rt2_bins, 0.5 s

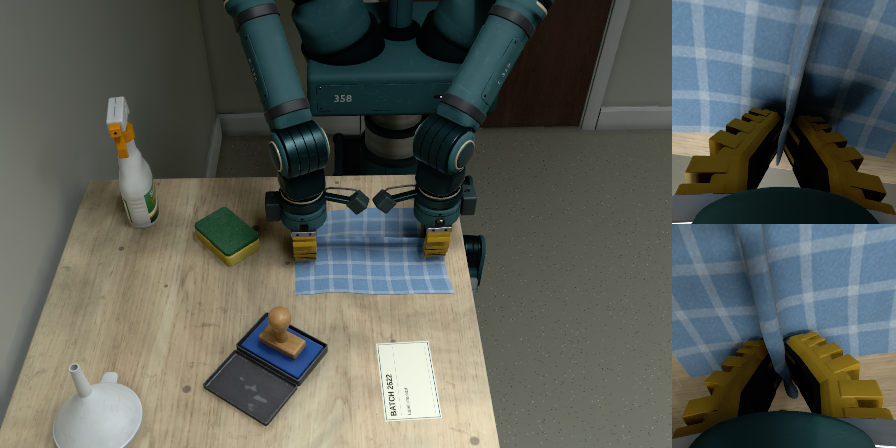R 590 -183 17, 0 0 -100, 100 3 0, 1. L 584 19 16, 1 0 -100, -100 -3 -1, 1. Camera 1406 -123 866, -71 -1 -70, 0 100 -2

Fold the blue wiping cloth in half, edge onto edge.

0 136 129 152 128 128 128 253 136 128 153 128 128 128 253
